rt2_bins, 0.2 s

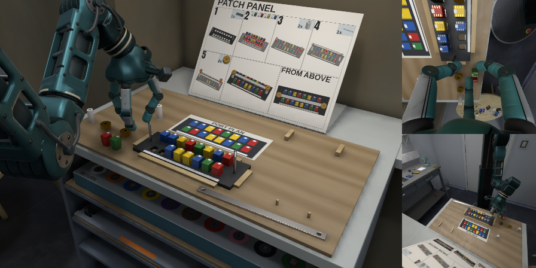R 498 -75 93, 0 0 -100, -53 85 0, 33, tips 0 -25 153, 22 13 153, -21 12 152. Base. Camera -178 -289 464, 86 9 -51, 10 -99 0

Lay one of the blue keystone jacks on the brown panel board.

0 118 93 121 128 128 128 198 128 128 128 128 128 128 128 128 128 128 128 128
